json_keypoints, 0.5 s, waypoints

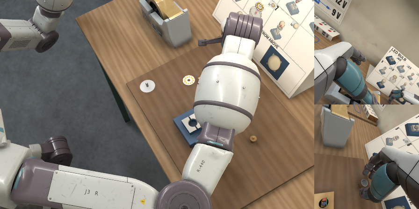R 831 -44 52, 1 0 -100, 44 90 0, 37, tips 22 30 153, 33 87 155, 9 86 154. L 680 257 223, 50 -77 -40, -81 -58 10, 119, tips 21 13 152, 30 -130 154, 6 -130 154. Camera 460 -693 957, 9 53 -84, 92 -37 -14
{"right": {"points": [830.0, -44.4, 172.2, 818.1, -69.8, 52.1, 843.2, -19.1, 52.3], "thumb": [21.5, 29.7, 153.1], "index": [33.4, 87.2, 154.7], "middle": [8.8, 86.2, 154.2]}, "left": {"points": [620.2, 349.3, 271.2, 624.0, 217.0, 229.7, 736.5, 297.6, 216.2], "thumb": [21.3, 13.5, 151.9], "index": [29.9, -129.6, 153.6], "middle": [5.8, -130.1, 154.5]}}

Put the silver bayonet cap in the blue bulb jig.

{"right": {"points": [830.3, -43.9, 161.8, 819.1, -70.2, 41.7, 842.7, -17.7, 41.9], "thumb": [21.6, 28.7, 152.9], "index": [33.4, 86.5, 154.5], "middle": [8.8, 87.0, 154.2]}, "left": {"points": [620.4, 349.3, 271.2, 624.3, 217.0, 229.8, 736.8, 297.5, 216.3]}}
